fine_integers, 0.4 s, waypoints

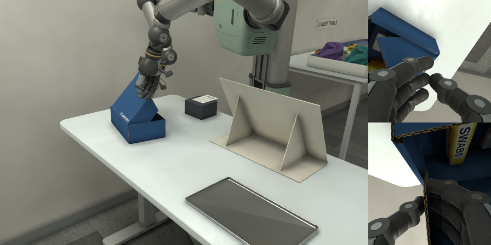R 530 -107 885, 75 9 -66, -5 100 7, 0, tips 0 -10 145, 23 4 146, 0 4 147, -23 4 147. L 546 148 961, 25 -12 -96, 79 60 13, 0, tips 0 8 145, 23 -5 147, 0 -7 148, -23 -7 146. Base. Camera 822 1363 1361, -32 -87 -38, -94 34 2
52969,-10676,88514,-240,22935,1098,0,0,-1050,14460,2303,441,14622,0,430,14653,-2303,425,14655,54550,14791,96143,12966,25553,120,0,0,828,14530,2303,-472,14688,0,-676,14759,-2303,-690,14645,0,0,0

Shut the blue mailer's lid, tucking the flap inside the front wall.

53038,-10711,88444,-224,22930,1084,0,0,1180,13222,2303,-535,14173,0,-889,13973,-2303,-1014,13960,57794,9970,93956,16742,24928,49,0,0,-1469,13257,2303,780,14093,0,825,14060,-2303,477,14148,8,-6,-1
